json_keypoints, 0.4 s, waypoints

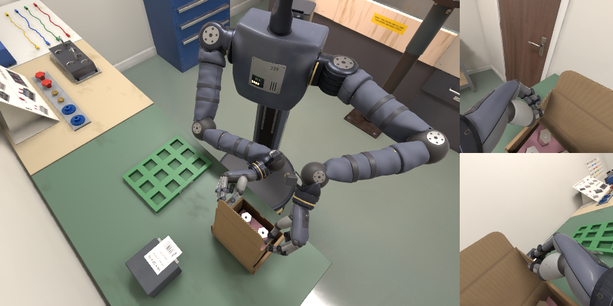R 566 61 167, 97 8 -21, 13 -97 22, 0, tips 19 37 124, 26 53 126, 8 50 126, -10 43 56, -22 42 51. L 619 226 172, 49 -52 -70, -74 -67 -1, 0, tips 19 -41 124, 24 -58 126, 6 -53 125, -10 -43 56, -22 -42 51. Base. Camera 847 208 896, -51 -24 -82, -44 90 1
{"right": {"points": [448.7, 50.6, 192.6, 564.3, 70.3, 164.9, 566.9, 50.9, 169.3], "thumb": [18.6, 37.2, 124.3], "index": [25.9, 52.7, 126.5], "middle": [7.5, 49.6, 125.6], "ring": [-9.8, 43.0, 55.8], "little": [-21.9, 41.8, 50.9]}, "left": {"points": [560.4, 288.4, 255.6, 611.4, 218.8, 171.5, 626.2, 232.3, 171.8], "thumb": [19.0, -41.0, 123.5], "index": [23.8, -57.8, 125.9], "middle": [6.0, -52.5, 124.9], "ring": [-10.1, -43.1, 55.9], "little": [-21.8, -41.6, 51.1]}, "base": [0.0, 0.0, 0.000]}

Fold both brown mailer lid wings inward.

{"right": {"points": [453.1, 37.4, 193.4, 568.7, 57.0, 165.8, 571.3, 37.2, 170.2], "thumb": [19.6, 70.2, 108.3], "index": [18.1, 32.8, 117.5], "middle": [4.5, 33.6, 115.6], "ring": [-9.9, 43.2, 55.7], "little": [-21.5, 41.5, 51.2]}, "left": {"points": [571.6, 261.1, 255.8, 616.6, 186.7, 172.5, 632.4, 198.9, 172.4], "thumb": [20.0, -71.0, 107.5], "index": [20.6, -38.2, 117.6], "middle": [4.8, -37.0, 115.9], "ring": [-10.2, -43.4, 55.7], "little": [-21.1, -40.8, 52.0]}, "base": [-1.0, 0.0, 0.009]}
